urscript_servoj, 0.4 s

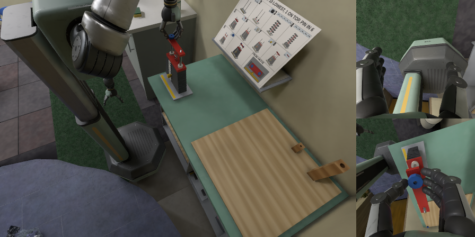R joints 139 -12 -128 103 -33 37 -143, 432 91 1153, 1 -1 -100, 99 -17 2, 28, tips 0 -24 145, 23 20 146, 0 22 147, -23 20 146. L joints 0 27 -106 30 0 6 -90, -21 364 470, -17 -12 -98, 96 -25 -13, 126, tips 0 76 145, 23 -74 147, 0 -74 147, -23 -74 147. Torso joints 858. Base. Camera 103 -677 1701, 23 46 -86, 91 -42 2
servoj([2.4280, -0.2063, -2.2382, 1.7892, -0.5751, 0.6480, -2.5014]) # right
rq_move(198) # right
set_thumb([0.000, -0.024, 0.145]) # right
set_index([0.023, 0.020, 0.146]) # right
set_middle([0.000, 0.022, 0.147]) # right
set_ring([-0.023, 0.020, 0.146]) # right
servoj([-0.0012, 0.4797, -1.8495, 0.5211, -0.0072, 0.1008, -1.5748]) # left
rq_move(0) # left
set_thumb([0.000, 0.076, 0.145]) # left
set_index([0.023, -0.074, 0.147]) # left
set_middle([0.000, -0.074, 0.147]) # left
set_ring([-0.023, -0.074, 0.147]) # left
set_torso([0.858])
set_base([0.000, 0.000, 0.0000])

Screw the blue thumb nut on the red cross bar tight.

servoj([2.2880, -0.1425, -2.0895, 1.7378, -0.8602, 0.6098, -1.7300]) # right
rq_move(232) # right
set_thumb([0.000, -0.011, 0.141]) # right
set_index([0.023, 0.013, 0.144]) # right
set_middle([0.000, 0.014, 0.145]) # right
set_ring([-0.023, 0.015, 0.144]) # right
set_base([0.000, 0.000, 0.0002])
